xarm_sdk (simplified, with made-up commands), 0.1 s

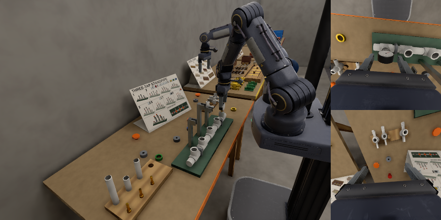R 551 -365 281, 2 0 -100, 24 97 0, 110. L 349 -71 155, 0 -1 -100, 10 99 -1, 68. Base. Camera 174 936 628, 45 -77 -45, -88 -46 -9
right.set_servo_cartesian([551.3, -364.6, 281.1, 179.8, 0.9, 166.1])
right.set_gripper_position(850)
left.set_servo_cartesian([349.1, -70.7, 155.0, -179.7, 0.0, 174.0])
left.set_gripper_position(525)
base.move(0.0, 0.0, 0.0)

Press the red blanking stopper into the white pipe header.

right.set_servo_cartesian([599.0, -372.7, 262.8, 180.0, 6.2, 163.5])
right.set_gripper_position(549)
left.set_servo_cartesian([351.2, -57.3, 197.6, -180.0, -0.2, 174.2])
